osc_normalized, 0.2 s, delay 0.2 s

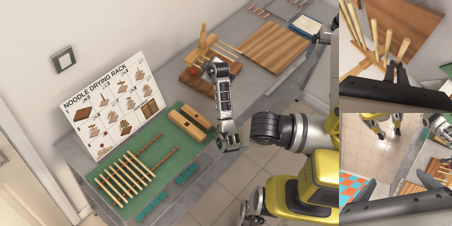R 340 29 445, 0 0 -100, 0 100 0, 110. L 497 442 144, 63 31 -71, -76 41 -50, 9. Base. Camera -570 427 1253, 58 10 -81, 17 -99 0

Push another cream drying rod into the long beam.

[0.000, 0.000, 0.000, 0.000, 0.000, 0.000, -1.00, 0.007, 0.020, 0.005, 0.000, 0.000, 0.000, 1.00, 0.000, 0.000, 0.000]
